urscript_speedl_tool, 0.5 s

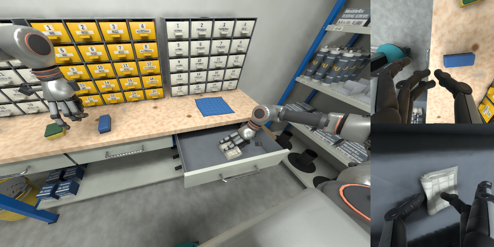R 291 561 436, -28 96 -7, -93 -29 -23, 33, tips 0 -26 145, 23 95 135, 0 25 147, -23 102 130. L -408 292 375, -1 100 0, -24 0 97, 7, tips 0 13 145, 23 -51 147, 0 -11 147, -23 2 139. Base. Camera 1304, 0 66 75, 100 0 0

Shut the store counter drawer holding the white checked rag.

speedl(in_tool([0.011, 0.007, -0.132, 0.21, -0.07, -0.02]), a=5) # right
rq_move(186) # right
set_thumb([0.000, 0.000, 0.000]) # right
set_index([0.000, 0.000, 0.000]) # right
set_middle([0.000, 0.000, 0.000]) # right
set_ring([0.000, 0.000, 0.000]) # right
speedl(in_tool([0.000, 0.000, 0.000, 0.00, 0.00, 0.00]), a=5) # left
rq_move(242) # left
set_thumb([0.000, 0.000, 0.000]) # left
set_index([0.000, 0.000, 0.000]) # left
set_middle([0.000, 0.000, 0.000]) # left
set_ring([0.000, 0.000, 0.000]) # left
set_base([0.000, 0.000, 0.000])
